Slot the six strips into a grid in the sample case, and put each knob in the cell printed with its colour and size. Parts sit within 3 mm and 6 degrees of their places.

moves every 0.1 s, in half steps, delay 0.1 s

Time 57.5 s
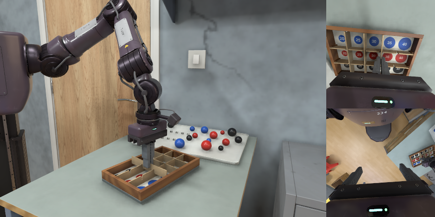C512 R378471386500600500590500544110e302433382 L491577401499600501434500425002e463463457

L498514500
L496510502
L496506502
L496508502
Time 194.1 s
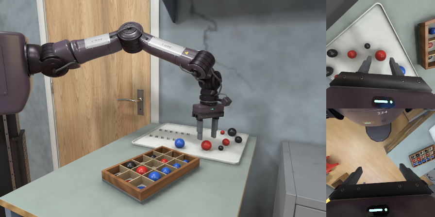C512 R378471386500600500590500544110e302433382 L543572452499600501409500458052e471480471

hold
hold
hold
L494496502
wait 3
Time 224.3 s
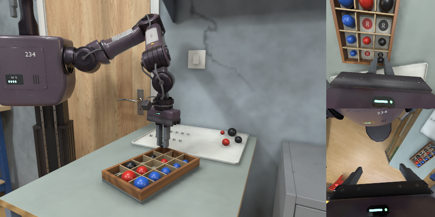C512 R376471425500600500599500511110e303433446 L501573431500600500425500566017e489468496

L498526502
L498524502
L498518502
L498514504
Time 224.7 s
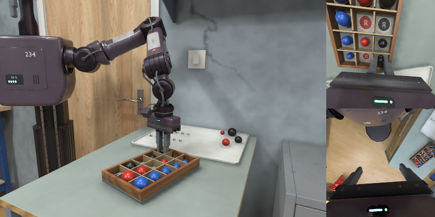C512 R376471424500600500599500511110e303433446 L502579431500600500425500566018e491471495

L498510504
hold
L498500502
hold
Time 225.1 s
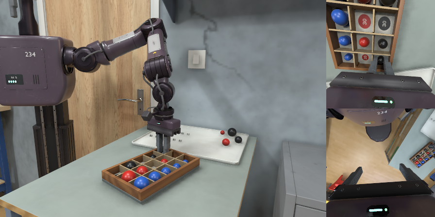C512 R376471425500600500599500511110e303433446 L502580431500600500425500566018e491472495

hold
hold
L496498502500500498514
L498498502500500498504
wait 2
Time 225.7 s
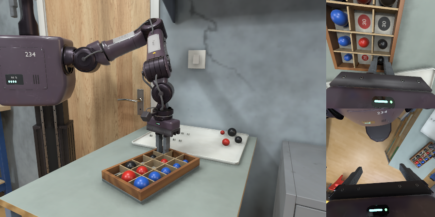C512 R376471425500600500599500511110e303433446 L501580431501600501425500566025e491472494

L498498502
hold
hold
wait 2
L498486502
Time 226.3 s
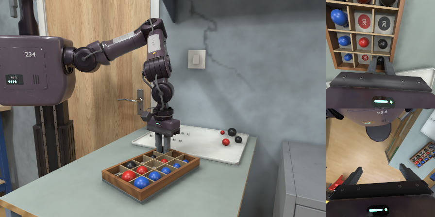C512 R376471425500600500599500511110e303433446 L501580431501600501425500566022e491472494

L498474502
L498468502
L500468504
L508464507500496500500
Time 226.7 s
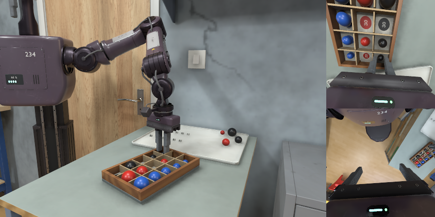C512 R376471425500600500599500511110e303433446 L502575431501600501425500566022e489468496

L517462513500492500520
L540466525500486500500
L562476536500482500500
L579486544500480500500
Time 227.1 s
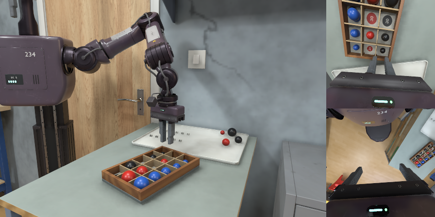C512 R376471425500600500599499511110e303433446 L509568435501600501420500560022e487464499

L589494550500476500500
L591498552500476500500
L589498552500476500500
L587498550500476500500
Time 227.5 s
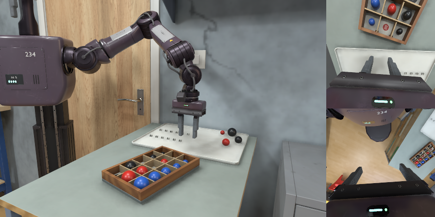C512 R376471425500600500599500511110e303433446 L529567445500600501411500545042e487465499

L587498550500476498500
L589498550500476498500
L589498550500476498500
L589498552500476498500
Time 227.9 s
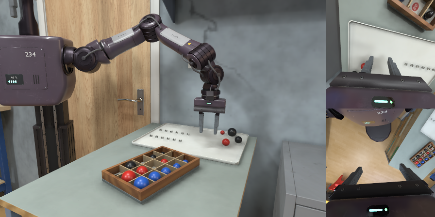C512 R376471425500600500599499511110e303433446 L552567457500600501403500525042e490470495

L587498552500476500500
L579500546500478500500
L571502539500480498500
L560502534500484496500e511544461
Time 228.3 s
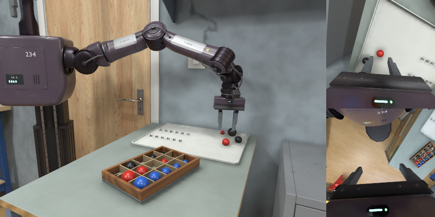C512 R376471424500600500599500511110e303433446 L571568467499600501400499508042e494481483

L546504531500486498500e508538476
L532510524500490498500e509544487
L521516517500492498500
L511514509
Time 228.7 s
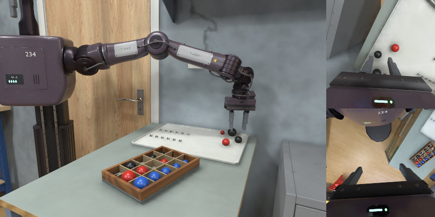C512 R376471425500600500599499511110e303433446 L579570471500600501400500500042e496490480

L502510504498498498500
L496504502
hold
L494496502500500500500
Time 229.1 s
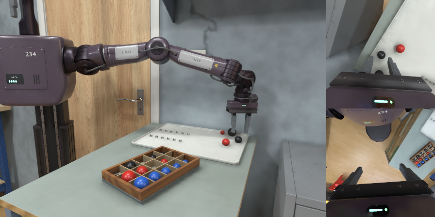C512 R376471425500600500599500511110e303433446 L581572472500600500400500498042e496491480

hold
hold
hold
hold
hold
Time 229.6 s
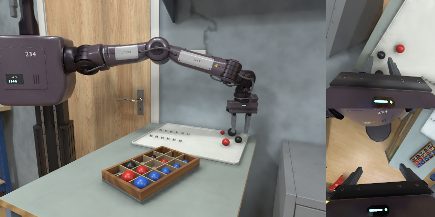C512 R376471425500600500599500511110e303433446 L581572472500600501400500498042e496491480

L492496503
hold
hold
L492508501
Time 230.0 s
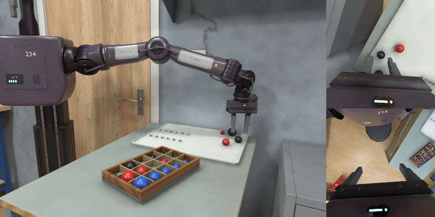C512 R376471425500600500599500511110e303433446 L580572472500600501400500498042e496491480

L492518499500498500500
L494524500
L494522502
L494518504
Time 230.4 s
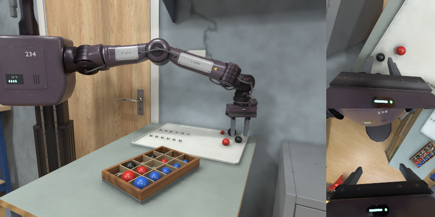C512 R376471424500600500599500511110e303433446 L580578472500600501400500497042e496493480

L494512502
L494508504
L496504502
hold
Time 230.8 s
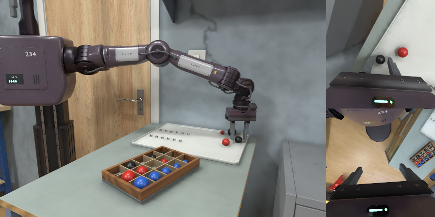C512 R376471425500600500599500511110e303433446 L580580471500600501400500497042e496494480

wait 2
L494496504500500500460
L492496503500500500460
L494496504500500498460
L494496502
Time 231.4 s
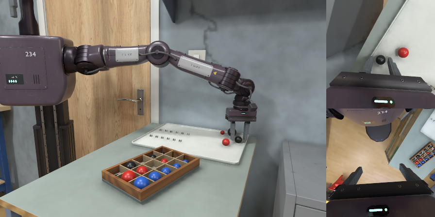C512 R376471425500600500599500511110e303433446 L580580472500600501400500497042e496494481

hold
L494496502500500500471
hold
hold
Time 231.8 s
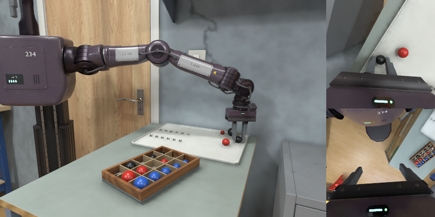C512 R376471425500600500599500511110e303433446 L580580471500600501400500497027e496494480

hold
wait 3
L494484504
L494468502
L488452497
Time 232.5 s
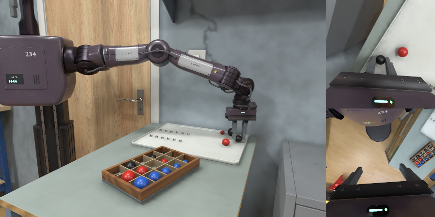C512 R376471425500600500599500511110e303433446 L580577471500600501400500497027e496492480

L478444493
L459450479e492456501
L440464468
L427476461
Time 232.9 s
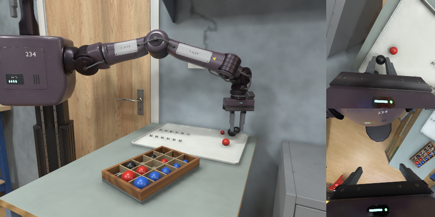C512 R376471424500600500599500511110e303433446 L573568466501600501400501497027e494482483

L423486461
L421494458
L415498454e486466535
L409496450e486470529
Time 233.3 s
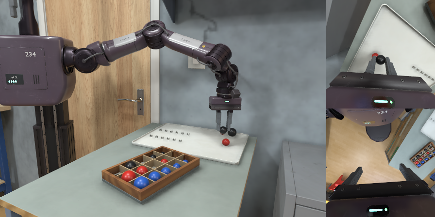C512 R376471425500600500599500511110e303433446 L555566457501600501400501497027e491472493

L407498448
L409498448
L413498448
L414498446
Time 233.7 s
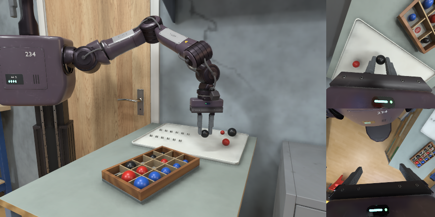C512 R376471424500600500599500511110e303433446 L535566445501600501400501497027e489469499

L412498446
L412498446
L412496446
L411498448
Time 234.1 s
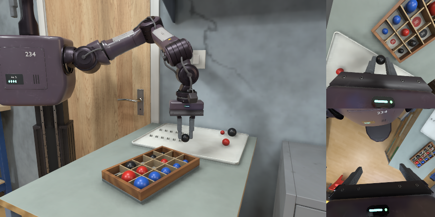C512 R376471425500600500599500511110e303433446 L516566432501600501400501497027e490470498

L411498448
L413498448e506506466
L419500452e503500458
L427502459e503502458
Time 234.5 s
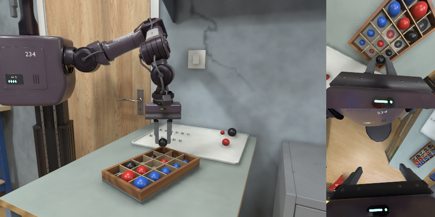C512 R376471425500600500599500511110e304433446 L497566421501600501400501497027e491472491

L440504468
L456508475
L469510482
L479512489
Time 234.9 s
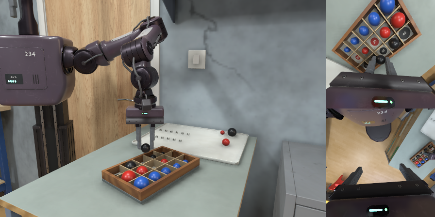C512 R376471425500600500599500511110e304433446 L487568415500600501400500497027e491472484

L486510495
L494506500
hold
L498498502
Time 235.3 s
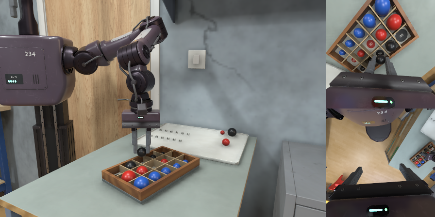C512 R376471425500600500599500511110e304433446 L485570414500600501400500497027e491472482

hold
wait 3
L502498502
hold
hold
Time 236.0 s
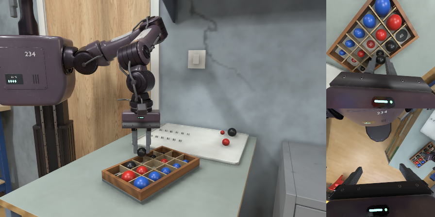C512 R376471425500600500599500511110e304433446 L486570413500600501400500497027e491472482

L498500504
L500508502
L500514502
L498516502
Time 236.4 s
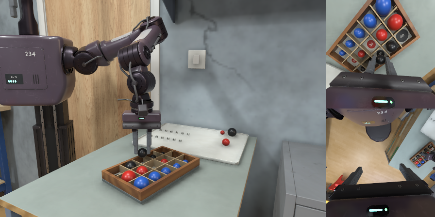C512 R376471425500600500599500511110e304433446 L486572413500600501400500497027e491473481

L498514502
L498510502
L498506502
hold
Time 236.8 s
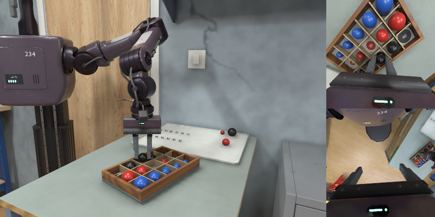C512 R376471424500600500599500511110e304433446 L486575413500600501400500497027e492474480

hold
hold
L498498504500500500514
L498498502500500500505
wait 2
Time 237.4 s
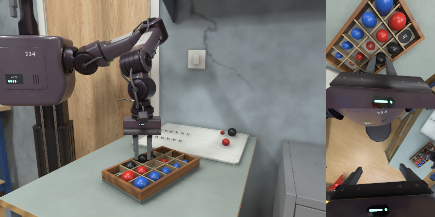C512 R376471425500600500599500511110e304433446 L486576413500600501400500497039e492474480

hold
hold
hold
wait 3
L500484504
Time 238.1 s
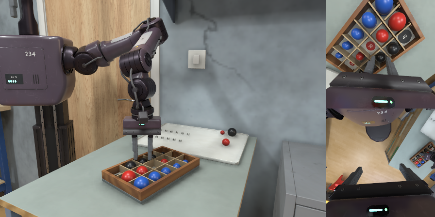C512 R376471425500600500599500511110e304433446 L486576413500600501400500497032e492474480

L503470508500498500510
L519464517500496500500
L536466531500494500500
L557474542500492500500
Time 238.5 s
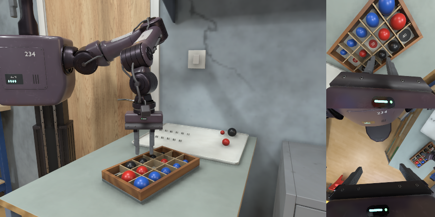C512 R376471424500600500599499511110e304433446 L489570416500600501400500495041e492473486

L575484553500490500500
L582492558500490500500
L584496558500490498500
L584498560500490498500
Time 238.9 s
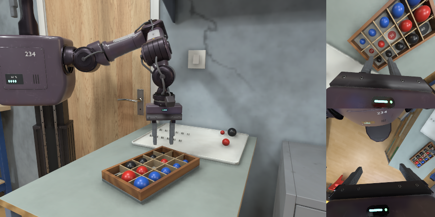C512 R377471425500600500599500511110e304433446 L507567426500600500401500488042e491472496

L584498560500488500500
L586496560500488500500
L586498560500490498500
L584500560500490498500
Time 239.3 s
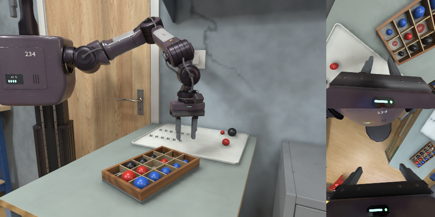C512 R376471425500600500599499511110e303433446 L527567439499600500402500479042e490469499

L584500560500488500500
L582498558500490500500
L580498556502490498500
L577500551500490498500
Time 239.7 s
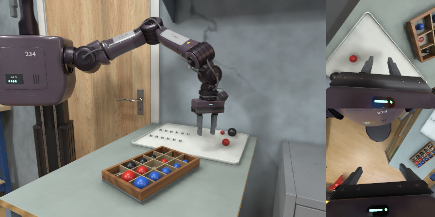C512 R376471425500600500599499511110e303433446 L546567452499600500404499472042e491471496

L569502547500490498500
L555504540500492498500
L542508533500494500500
L528512524
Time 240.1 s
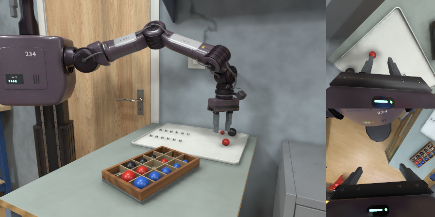C512 R376471425500600500599500511110e303433446 L561568461499600501406500465042e493477490

L515516517500498498500
L505512510
L500508506500498498500
L498504504
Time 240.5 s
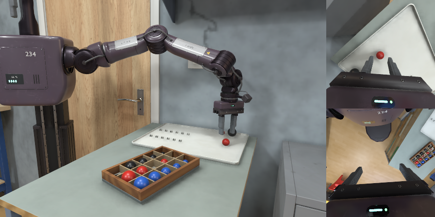C512 R376471425500600500599500511110e303433446 L565572464500600501407500463042e494480489

hold
hold
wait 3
L494496502
L492496501
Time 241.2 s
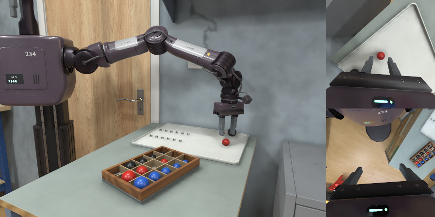C512 R376471425500600500599500511110e303433446 L565572464500600501407500463042e494480489

hold
hold
hold
L496508506
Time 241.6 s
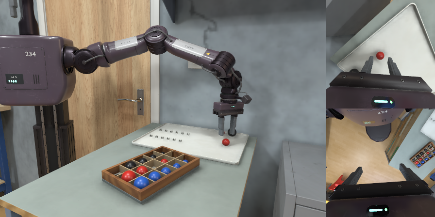C512 R376471425500600500599500511110e303433446 L565572463500600501407500463042e494480489

L497518508
L496522506
L496522504
L496518502
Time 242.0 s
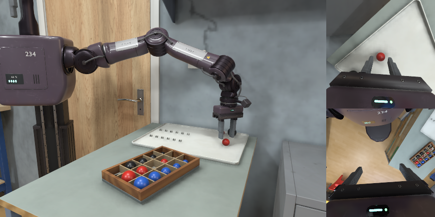C512 R376471425500600500599500511110e303433446 L565577464500600501407500463042e495483489

L496514502
L494510504
L494504504
hold
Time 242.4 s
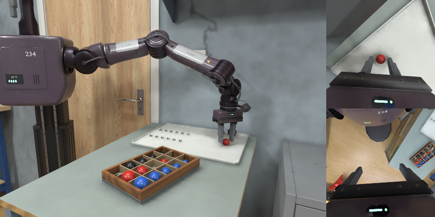C512 R376471425500600500599500511110e303433446 L565580464500600501407500463042e495484489

L496498504
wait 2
L496496502500500500460
L496496502500500500460
L496496504500500500460
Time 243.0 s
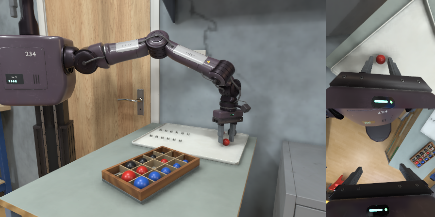C512 R376471425500600500599500511110e303433446 L565580464500600501407500463042e495485489

hold
hold
L496498504500500500468
hold
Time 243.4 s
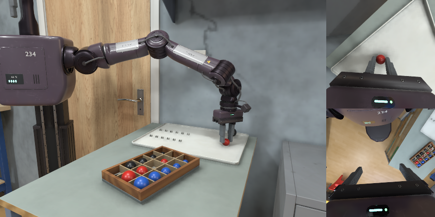C512 R376471425500600500599500511110e303433446 L565580464500600501407500463027e495485489

hold
L494498502
hold
hold
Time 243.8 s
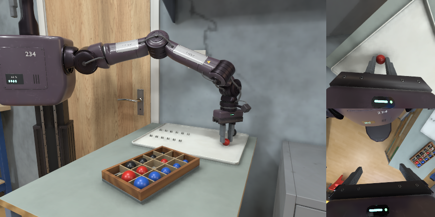C512 R376471425500600500599500511110e303433446 L565580464500600501407500463026e495485489

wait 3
L496484504
L494468502
L488450497
L479442491
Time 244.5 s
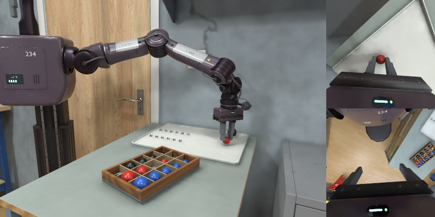C512 R376471424500600500599500511110e303433446 L565576464500600501407500463026e495481489

L456448471
L433462451
L422478440
L418492436
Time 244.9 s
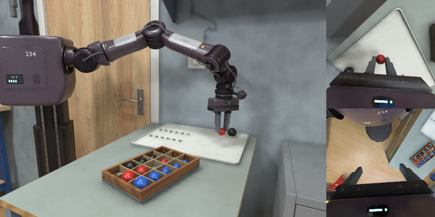C512 R376471425500600500599500511110e303433446 L554566455500600501407500463026e491472494

L416498434e499502510
L416500434e502508504
L416498434
L416496434
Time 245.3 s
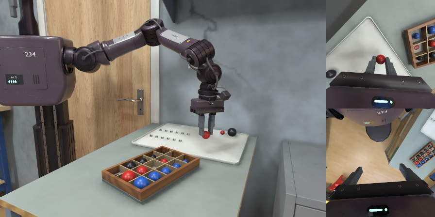C512 R376471425500600500599500511110e303433446 L536566440500600501407500463026e491472496

L416498434
L416500432e502498468
L416500432e499492458
L418498434
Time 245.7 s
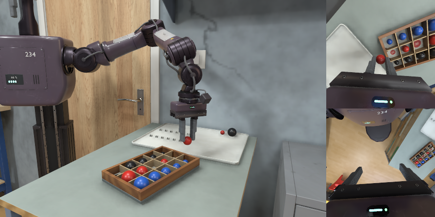C512 R376471425500600500599500511110e303433446 L515566423500600501407500463026e491472489

L424498439
L432500443
L443504454
L454506465
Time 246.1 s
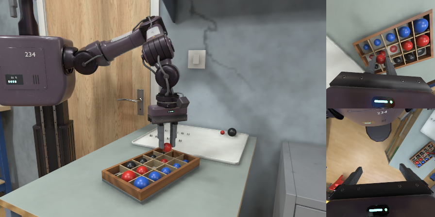C512 R376471424500600500599500511110e303433446 L501566411500600502407500463026e490471480

L466510476
L475512484
L487510491
L494506498
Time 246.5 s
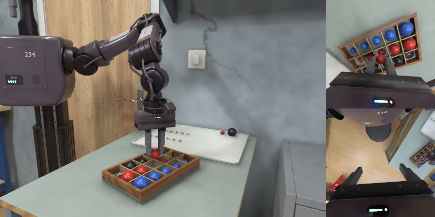C512 R376471425500600500599500511110e303433446 L495570406500600501407500463026e489471475

L496502502
hold
L498498502
hold
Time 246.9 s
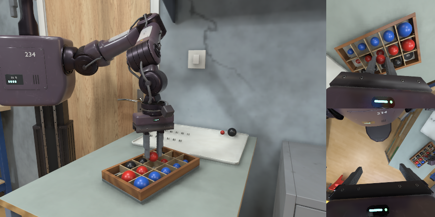C512 R376471425500600500599500511110e303433446 L494570406500600501407500463026e489471475

L498500502
L500508502
L500514502
L500516502
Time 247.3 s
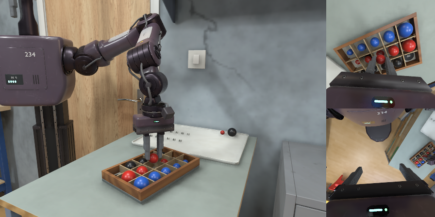C512 R376471425500600500599500511110e303433446 L495573406500600501407500463026e489472474

L498516502
L498512502
L498506502
hold
